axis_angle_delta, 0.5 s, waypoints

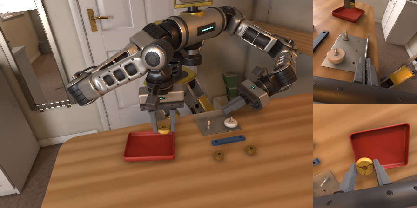R 264 -404 840, 0 0 -100, -66 -75 0, 38. L 316 -164 802, -50 -74 -45, -83 56 0, 3. Base. Camera 612 -709 1189, -67 55 -51, 67 73 -9

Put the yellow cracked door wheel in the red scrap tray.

right position: -1.5 -3.0 -1.5; rotation: -0.04 -0.21 -0.98 1.4; gripper: 2.8
left position: 0.0 0.0 0.0; rotation: -0.46 -0.88 -0.07 0.1; gripper: 0.0
base: 0.0 0.0 0.0
